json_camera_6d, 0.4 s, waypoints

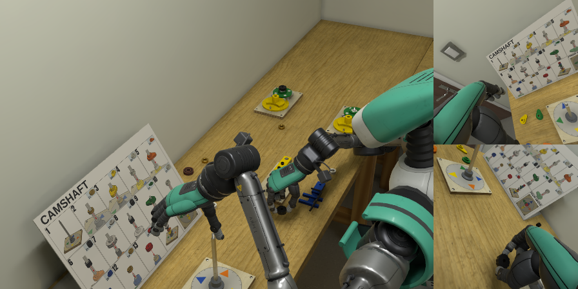R 174 173 1499, 4 82 57, -100 7 -3, 12, tips 15 28 124, 15 64 125, 7 45 63, -10 43 56, -22 42 50. L -51 163 1089, 4 82 58, 95 15 -28, 96, tips 15 12 123, 21 -106 124, 4 -106 125, -13 -107 122, -28 -104 102. Base. Camera 1059, -4 -82 -57
{"right": {"position": [0.174, 0.173, 1.499], "rotation": [0.066, 0.570, -0.819, -0.997, 0.074, -0.029], "gripper": 0.012, "thumb": [0.015, 0.028, 0.124], "index": [0.015, 0.064, 0.125], "middle": [0.007, 0.045, 0.063], "ring": [-0.010, 0.043, 0.056], "little": [-0.022, 0.042, 0.050]}, "left": {"position": [-0.051, 0.163, 1.089], "rotation": [0.316, -0.558, 0.767, 0.948, 0.148, -0.283], "gripper": 0.096, "thumb": [0.015, 0.012, 0.123], "index": [0.021, -0.106, 0.124], "middle": [0.004, -0.106, 0.125], "ring": [-0.013, -0.107, 0.122], "little": [-0.028, -0.104, 0.102]}, "base": [0.000, 0.000, 0.000]}

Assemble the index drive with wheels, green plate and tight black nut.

{"right": {"position": [0.172, 0.120, 1.487], "rotation": [0.066, 0.570, -0.819, -0.997, 0.076, -0.028], "gripper": 0.000, "thumb": [0.016, 0.043, 0.120], "index": [0.017, 0.050, 0.121], "middle": [0.007, 0.045, 0.063], "ring": [-0.010, 0.043, 0.056], "little": [-0.021, 0.040, 0.052]}, "left": {"position": [-0.052, 0.164, 1.089], "rotation": [0.321, -0.556, 0.767, 0.946, 0.152, -0.287], "gripper": 0.096, "thumb": [0.015, 0.012, 0.123], "index": [0.021, -0.106, 0.124], "middle": [0.004, -0.106, 0.125], "ring": [-0.013, -0.107, 0.122], "little": [-0.028, -0.104, 0.102]}, "base": [0.000, 0.000, 0.001]}
